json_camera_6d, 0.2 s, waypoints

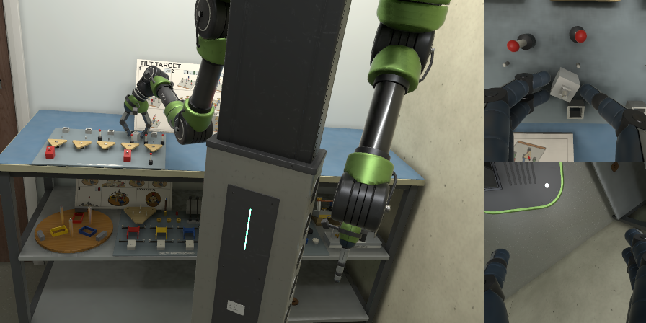R 302 295 1242, -4 81 59, 37 -53 76, 126, tips 0 -75 146, 12 74 147, -12 74 147. L -415 -112 1611, -12 90 42, -99 -7 -12, 33, tips 0 26 146, 12 -25 147, -12 -25 147. Base. Camera 1509, 12 -90 -42
{"right": {"position": [0.302, 0.295, 1.242], "rotation": [-0.927, -0.253, 0.278, 0.373, -0.533, 0.760], "gripper": 0.126, "thumb": [0.000, -0.075, 0.146], "index": [0.012, 0.074, 0.147], "middle": [-0.012, 0.074, 0.147]}, "left": {"position": [-0.415, -0.112, 1.611], "rotation": [0.079, 0.427, -0.901, -0.990, -0.073, -0.122], "gripper": 0.033, "thumb": [0.000, 0.026, 0.146], "index": [0.012, -0.025, 0.147], "middle": [-0.012, -0.025, 0.147]}, "base": [0.000, 0.000, 0.000]}

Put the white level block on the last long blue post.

{"right": {"position": [0.302, 0.295, 1.242], "rotation": [-0.927, -0.253, 0.277, 0.373, -0.532, 0.760], "gripper": 0.126, "thumb": [0.000, -0.075, 0.146], "index": [0.012, 0.074, 0.147], "middle": [-0.012, 0.074, 0.147]}, "left": {"position": [-0.415, -0.109, 1.613], "rotation": [0.079, 0.429, -0.900, -0.990, -0.074, -0.122], "gripper": 0.033, "thumb": [0.000, 0.026, 0.146], "index": [0.012, -0.026, 0.147], "middle": [-0.012, -0.025, 0.146]}, "base": [0.000, 0.000, 0.000]}
